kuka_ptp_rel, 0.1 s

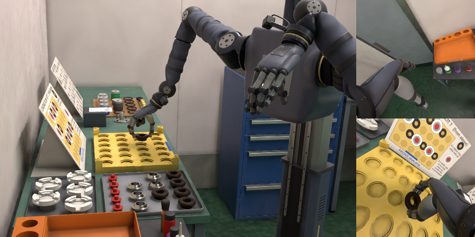R joints 41 114 -116 105 -58 -20 170, 160 -636 899, 0 1 -100, 82 -57 0, 52, tips 15 13 124, 23 81 125, 6 80 125, -10 43 56, -22 42 51. L joints 71 50 -31 124 67 -115 51, 468 249 1272, 0 0 -100, -100 0 0, 96, tips 15 12 123, 21 -106 124, 4 -106 125, -13 -107 122, -28 -104 102. Torso joints 805. Base. Camera 1276 875 1524, -63 -72 -28, -76 65 3

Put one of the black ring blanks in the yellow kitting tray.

R: PTP_REL {A1 8.60, A2 2.07, A3 -4.16, A4 -3.13, A5 -1.78, A6 4.95, A7 -0.59}
R: GRIP(37.4)
L: PTP_REL {A1 0.04, A2 -0.02, A3 0.01, A4 0.05, A5 0.04, A6 -0.06, A7 0.06}
